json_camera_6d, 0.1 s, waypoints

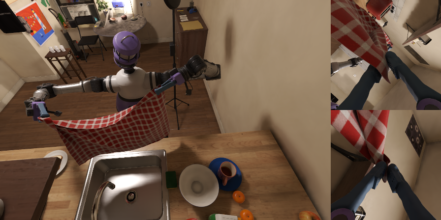R -518 32 640, 75 25 -61, 15 -96 -22, 1. L -34 -86 671, -84 54 3, 16 29 -94, 2. Camera 1004, -6 -63 -78
{"right": {"position": [-0.518, 0.032, 0.640], "rotation": [0.645, -0.075, 0.760, 0.145, -0.965, -0.218], "gripper": 0.001}, "left": {"position": [-0.034, -0.086, 0.671], "rotation": [0.522, 0.786, 0.330, 0.158, 0.291, -0.944], "gripper": 0.002}}

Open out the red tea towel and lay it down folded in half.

{"right": {"position": [-0.516, 0.030, 0.641], "rotation": [0.695, -0.598, 0.399, -0.354, -0.767, -0.535], "gripper": 0.000}, "left": {"position": [-0.034, -0.086, 0.671], "rotation": [0.523, 0.785, 0.331, 0.158, 0.292, -0.943], "gripper": 0.000}}
